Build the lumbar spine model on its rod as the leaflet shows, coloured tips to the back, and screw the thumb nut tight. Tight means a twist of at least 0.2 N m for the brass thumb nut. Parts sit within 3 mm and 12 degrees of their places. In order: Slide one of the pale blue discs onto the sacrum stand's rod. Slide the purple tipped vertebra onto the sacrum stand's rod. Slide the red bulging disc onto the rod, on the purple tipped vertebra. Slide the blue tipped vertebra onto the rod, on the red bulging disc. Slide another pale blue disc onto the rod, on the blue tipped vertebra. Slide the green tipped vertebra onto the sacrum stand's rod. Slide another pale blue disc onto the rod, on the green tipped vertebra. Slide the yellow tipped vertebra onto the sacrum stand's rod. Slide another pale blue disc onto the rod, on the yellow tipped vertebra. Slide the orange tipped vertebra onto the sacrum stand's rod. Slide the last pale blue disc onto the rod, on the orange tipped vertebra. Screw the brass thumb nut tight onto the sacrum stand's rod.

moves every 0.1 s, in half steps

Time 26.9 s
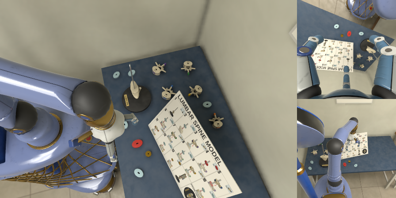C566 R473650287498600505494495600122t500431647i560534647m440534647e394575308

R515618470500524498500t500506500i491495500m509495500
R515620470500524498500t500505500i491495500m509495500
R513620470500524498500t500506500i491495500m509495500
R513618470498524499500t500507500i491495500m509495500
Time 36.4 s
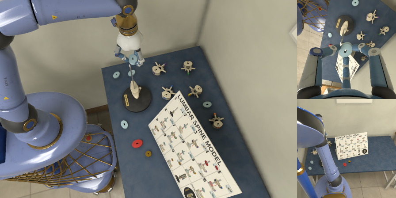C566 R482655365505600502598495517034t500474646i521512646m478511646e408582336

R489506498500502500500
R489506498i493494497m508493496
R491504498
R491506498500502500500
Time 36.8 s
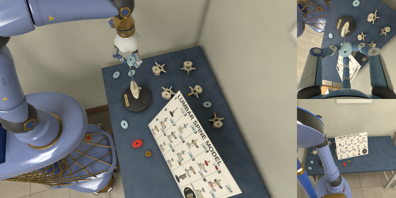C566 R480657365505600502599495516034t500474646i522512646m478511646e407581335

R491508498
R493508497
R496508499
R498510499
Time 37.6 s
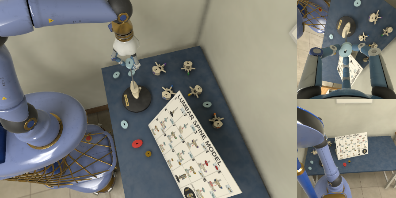C566 R478661365505600502599495515034t500474646i522512646m478511646e406581335

R500510500
R498506500t500509497i494494498
hold
R500500500
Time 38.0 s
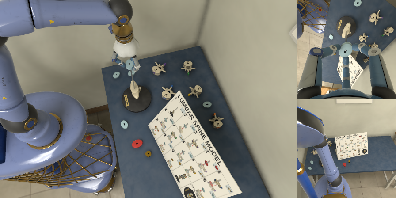C566 R478663365505600502599495515034t500474646i522512646m478511646e406581335

hold
hold
R500508500t500508497i495495497m506494497
R500520500t500507497m506495497
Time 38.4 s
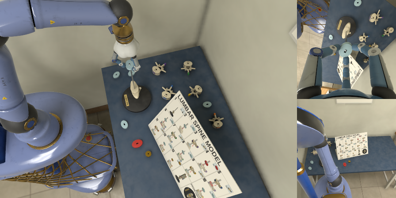C566 R478664365505600502599495515034t500474646i522511646m478511646e406581336

R500526498503500493500i496496498m505495497
R498528499505500485500t500507498i497496499m504495498
R495528497505500476500t500507498i497497499m504496498
R495532497506500472500
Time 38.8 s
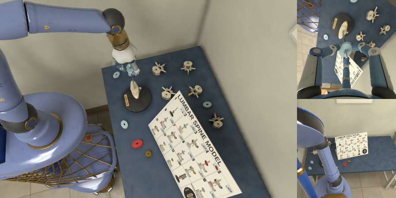C566 R478671365518598505597482515035t500474646i523511646m478512646e403579333

R495532497508500471500
R495534497507502470500t500506498m503496499
R495534497507502470500
R496534499508500471500t500507498
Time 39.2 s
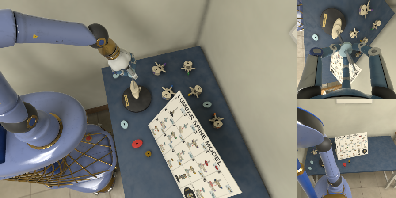C566 R478679364539591510591460512035t500474646i523511646m478511646e397577326

R496542499507498476500t500506498i496497498
R498554500506500480500
R500566500504500489500
R500572500
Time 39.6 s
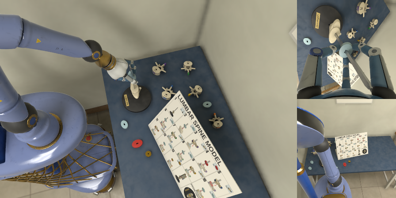C566 R478691365549586513585449511035t500474646i523512646m478511646e397578330

R500576500
R500572500
R502562500
R500546500
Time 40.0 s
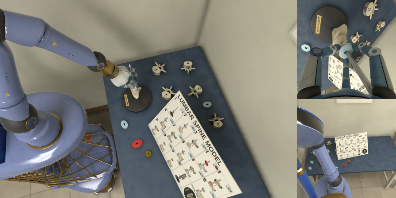C566 R478706365549586513585449511035t500474646i523512646m478511646e404582341

R500534500500500500500
R500524500t500504499i497497500m503498499
R500512500t500501500i499499500m501499500
Rt500498501i500499500m499500500
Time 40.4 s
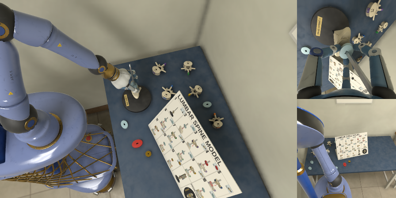C566 R478710365549586513585449511035t500476645i523513647m477512647e407585344

Rt500497501i501499500
Rt500496500i502500499m498500499
Rt500495501i502500499
Rt500490501i505502499m494503499
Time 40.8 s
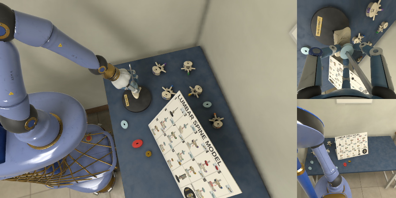C566 R478710365549586513585449511039t500475644i525514646m475513646e408585344

Rt500482502i509505500m490506500
Rt500480502m492506500
Rt500491501m495504501
Rt500501500i502502500
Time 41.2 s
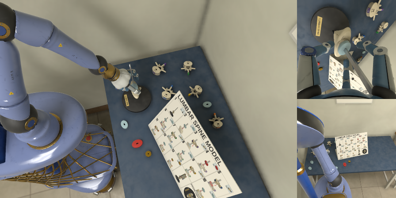C566 R478710365549586513585449511063t500458646i533518646m466519646e408585344

hold
Rm500501500
hold
hold
R500482500
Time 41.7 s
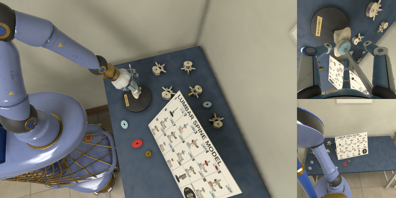C566 R478710365549586513585449512062t500461646i534519646m466520647e408585344

R498466499
R483462498
R467466500
R444484507498498500500
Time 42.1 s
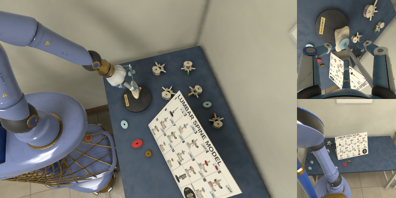C566 R473702365549586513585449512062t500461646i534519646m466520647e400581339

R428504517
R440516541496494501500
R466522564493490504500
R505528581490484511500
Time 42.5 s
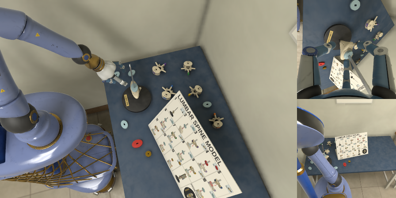C566 R462706375547587512585452519062t500461646i534519646m466520647e391582345

R538532590487478515500
R569534584486474520500
R588536576485472522500
R600538565488470526500
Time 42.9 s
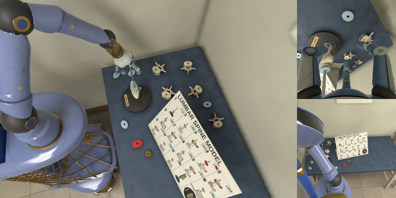C566 R477714392531595508586468541062t500461646i534519646m466520647e411592355

R604540556488470528500
R606544549490470527500
R603548543494472526500
R590552532497476521500
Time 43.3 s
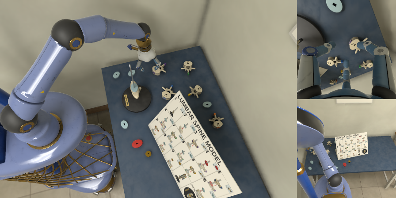C566 R498724403510599504579490560062t500461646i534519646m466520647e437615360

R569552521498482517500
R542544513500488510500
R522534505
R510516500502498500500
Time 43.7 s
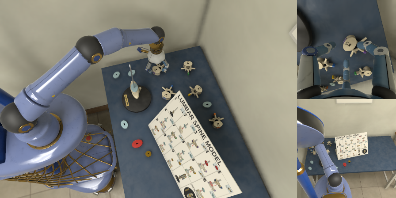C566 R506733405503600504575496566062t500461646i534519646m466520647e448634361

R504504499
hold
hold
hold
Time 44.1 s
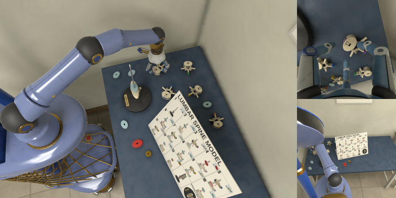C566 R506733405503600504575495566062t500461646i534519646m466520647e448635361

R497512505500502500500
R494524510500504500500
R494532510
R496534507500502500500
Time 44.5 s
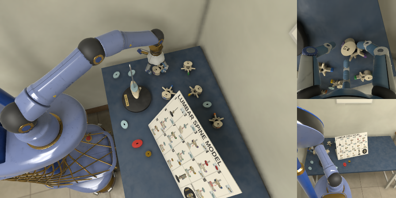C566 R505738407503600504576496564062t500461646i534519646m466520647e448638362

R499530504
R500522502
R500512500
hold
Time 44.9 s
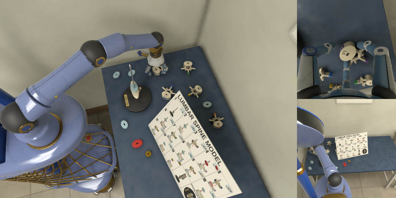C566 R505742407503600504577496564062t500461646i534519646m466520647e449642363

hold
Rt500502500i498499500m502499500
Rt500508500i493496500m507496500
Rt500512500i490494500m510494500
Rt500512500i490494500m510494500
Rt500511500i499500500m501499500
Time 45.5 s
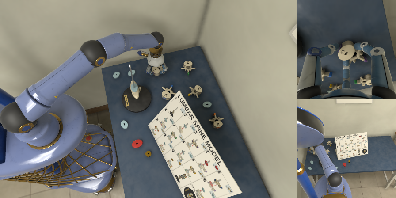C566 R505742407503600504577495564043t500472646i526515647m473515647e449642363

Rt500500499i498499499m503499498
Rt500501498i493497497m508496496
Rt500503497i488493495m512493495
Rt500505498i489495496
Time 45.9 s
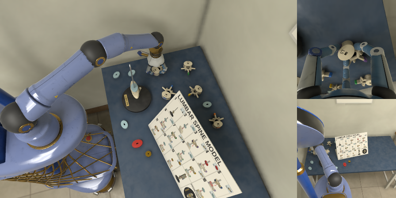C566 R505742407503600504577496564041t500473646i526514646m474514646e449642363

Ri490496497m510496497
hold
hold
R500480500
R500460498
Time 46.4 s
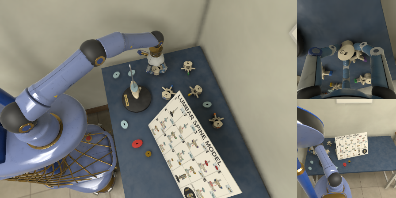C566 R505740407503600504577495564041t500473645i526514646m474514646e449641363

R498434490500502500500
R494412483500506500500
R485396473500512500500
R477388464500516500500e462402478
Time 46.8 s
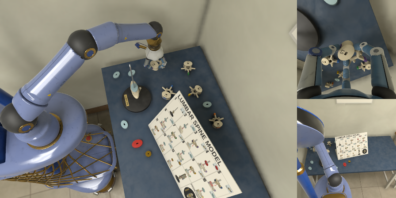C566 R502720403504600504581495559041t500473645i526514646m474514646e445626359

R471384457498518500500
R469388456499518502500
R470388454499518502500
R470388454498518500500
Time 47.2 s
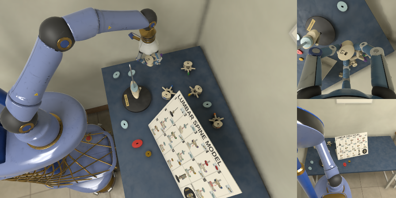C566 R496696393504600504588494547041t500473645i526514646m474514646e435605352

R471388455498518500500
R470390454499518502500
R473394447499516502500
R472396443499514502500
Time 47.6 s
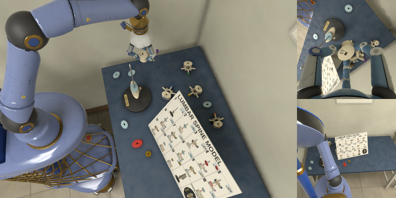C566 R490672382505600504593494536041t500473645i526514646m474514646e424591342

R471400439499514502500
R473408437498512500500
R475424438498510500500
R479444445499506502500
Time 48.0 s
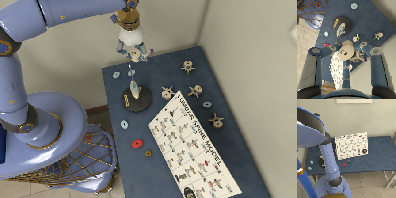C566 R484654369505600503596494528041t500473645i526514646m474514646e414583332

R487474462499504502500
R493496479
R498504490
hold
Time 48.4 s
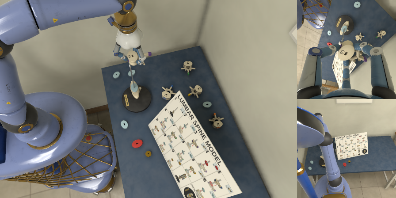C566 R482652365504600503596495527041t500473645i526514646m474514646e411581328

hold
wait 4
R498500500
R494502499500502500500
R492504500500504500500
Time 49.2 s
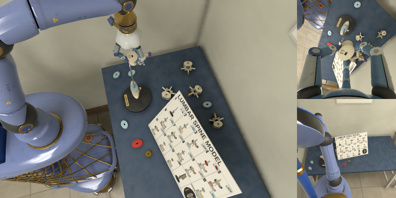C566 R482653365504600502596495526041t500473645i526514646m474514646e411581328

R492506500500504500500
R492506500500504500500
R492506500
R492506500500502500500
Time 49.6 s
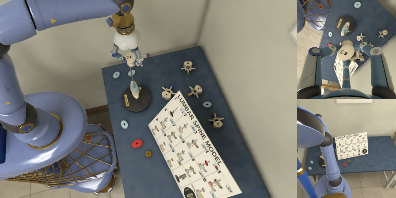C566 R480654365505600502597495524041t500473645i526514646m474514646e410580328

R492506500500504500500
R492506500
R494506499500502500500
R496508499
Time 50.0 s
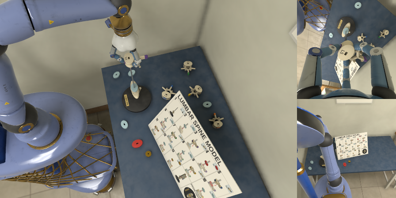C566 R478656365505600502598495522041t500473645i526514646m474514646e409580327

R498508500500502500500
R500508500
R500510500
R500510498
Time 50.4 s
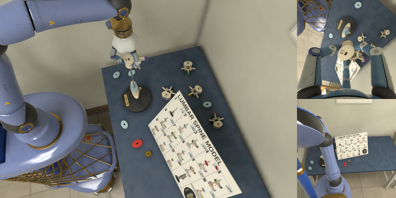C566 R478658365505600502598495521041t500473645i526514646m474514646e409580327

R500510498
R500508500
R500508502
R500506500
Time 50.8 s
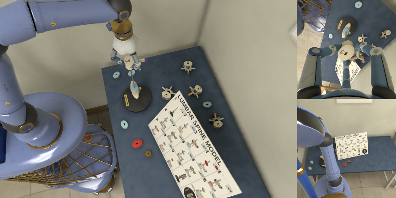C566 R478660365505600502598495521041t500473645i526514646m474514646e409580328

hold
hold
hold
R500510500t500504499i491497497m508497498
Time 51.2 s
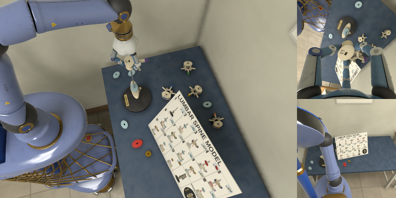C566 R478661365505600502598495521041t500473645i526514646m474514646e409580328

R500518500t500503499i492497497m507498499
R500522500i492498498
R500522500501500498500t500502499i493498498m507498498
R498526500502500491500
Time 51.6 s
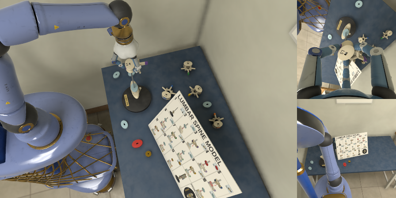C566 R478666365506600503598494521041t500473645i526514646m474514646e410580328

R498528499504500483500i494498498m506498498
R498528499505500478500
R496530499506500474500
R496530499506500472500i494499498
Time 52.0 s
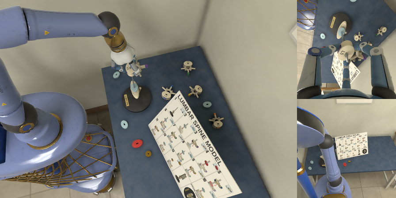C566 R478673365523597506595476520042t500473645i526513646m474514646e404578325

R495530497508500471500
R496530499508500471500
R496532499506500472500
R496538499506500474500t500502500m505497499
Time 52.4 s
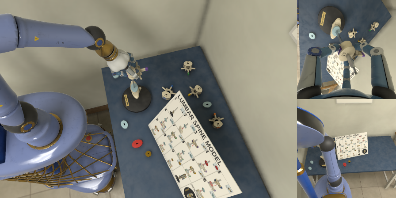C566 R478680365543590511588456518042t500472645i526514646m474516646e399576322

R496546499505500478500
R496558499504500489500
R498568500i495497498m505495498
R500572500
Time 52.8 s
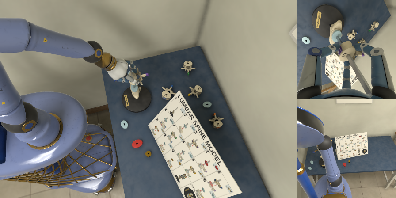C566 R478694365549586513585450517043t500472646i525515646m473516647e401578326

R500568498i496496498m506494497
R500558498500500498500i496496499
R500542498
R500528498m505495498
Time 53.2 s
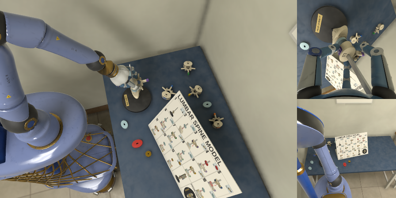C566 R478705365549586513584449517043t500472646i526515646m473516647e406582338

R500520498t500502499i497497499m504496499
R500512498t500501500i499499500m501499500
Rt500499500i501500500m499500500
Rt500498500i501501499
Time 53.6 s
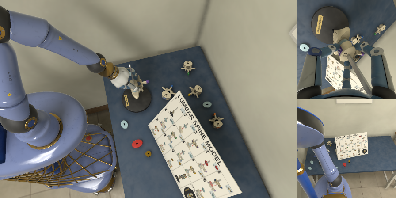C566 R478707365549586513584449518046t500471646i527516646m472517647e406583342

Rt500498500i501501499m498500499
Rt500497500i502501500m498501500
Rt500494500i505503500m495503500
Rt500493501i506503501
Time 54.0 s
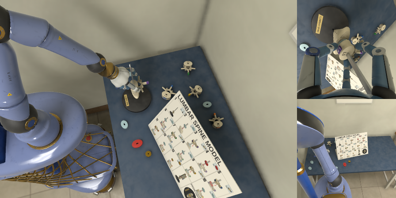C566 R478707365550586513584449518054t500466646i530518646m469518647e406584342

Rt500494501
hold
hold
hold
R500480500
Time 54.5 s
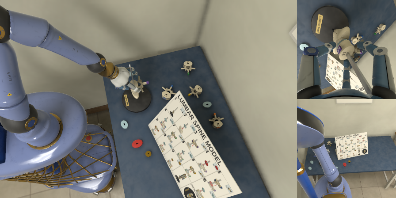C566 R478707365550586513584449518061t500461647i533519647m466519647e406584342

R498462499500498500500
R486460493494488501500
R472468488486474503500
R456486471477456506500
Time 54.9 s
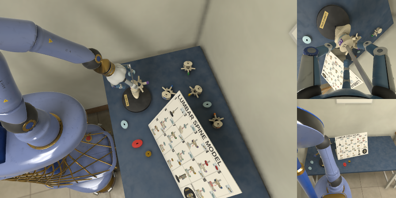C566 R474699363547587514581452533061t500461647i533519647m466519647e403579330

R448506453469440507500
R463524429466430512500
R483538412467428516500
R505548398471430517500
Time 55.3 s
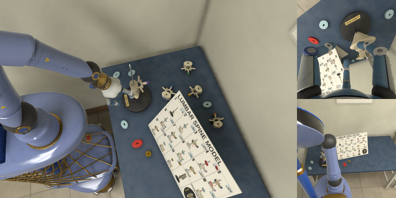C566 R467705345532594512555471579061t500461647i533519647m466519647e405578320

R518552395476432518500
R529556390478432520500
R535560389480432519500
R536560393484434518500
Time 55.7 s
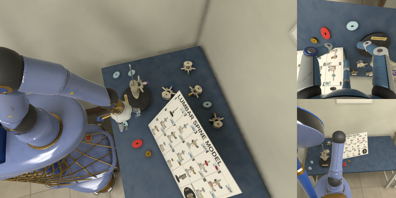C566 R474718322512599509510490599061t500461647i533519647m466519647e423583308

R538560399486434518500
R533560414489444515500
R527562432493458512500
R518554457496474507500
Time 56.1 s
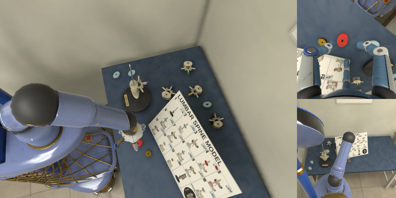C566 R480731305498600506474494596061t500461647i533519647m466519647e438596293

R509542479497488503500
R502522491
R501508498498498499500
hold
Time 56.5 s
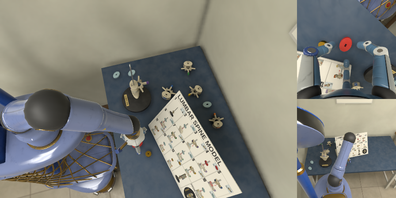C566 R481736304497600504470495595061t500461647i533519647m466519647e443600292

hold
hold
R500512498500496500500
R501524498500492500500
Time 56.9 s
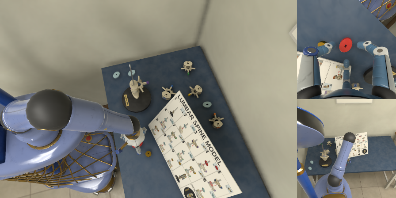C566 R481737303497600504468495595061t500461647i533519647m466519647e444601292

R502532500500490500500
R502534501500492500500
R500530500
R500522498
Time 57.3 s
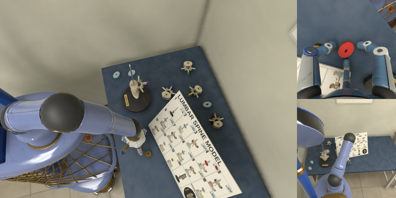C566 R482744303497600504464495593061t500461647i533519647m466519647e449606293

R500510500
hold
Rt500506500i495497500m505497500
Rt500512500i490494500m510494500
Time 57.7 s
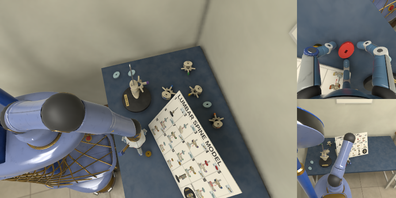C566 R482745303497600504464495593058t500464647i532518647m468519647e449606293

Rt500513500
Rt500513500i490494500m510494500
Rt500506499
Rt500504498i496498498m504498498
